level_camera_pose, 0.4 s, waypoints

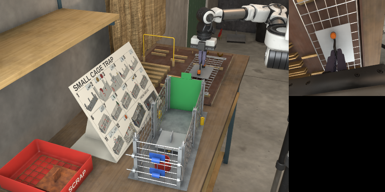R 261 628 1368, 0 100 -1, 92 0 -40, 4. Base. Camera 732, -1 51 86, 100 2 0
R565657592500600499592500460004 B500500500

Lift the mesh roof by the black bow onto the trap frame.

R565617591500600499592500460000
